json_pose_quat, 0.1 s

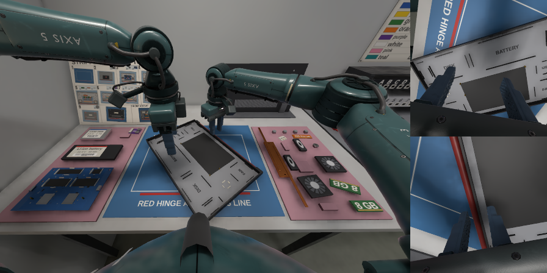R 544 -64 61, 0 -1 -100, -58 81 -1, 26. L 388 74 154, 0 0 -100, 100 9 0, 67. Base. Head -2 41. Camera 113 -3 404, 75 -3 -66, -4 -100 0
{"right": {"position": [0.544, -0.064, 0.061], "rotation": [0.002, 0.304, -0.953, 0.006], "gripper": 0.026}, "left": {"position": [0.388, 0.074, 0.154], "rotation": [0.000, -0.675, -0.738, 0.000], "gripper": 0.067}, "base": [0.000, 0.000, 0.000], "head": [-0.041, 0.719]}

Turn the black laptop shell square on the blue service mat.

{"right": {"rotation": [0.002, 0.305, -0.952, 0.005]}, "left": {"position": [0.384, 0.077, 0.141], "rotation": [0.000, -0.560, -0.828, 0.000], "gripper": 0.062}}
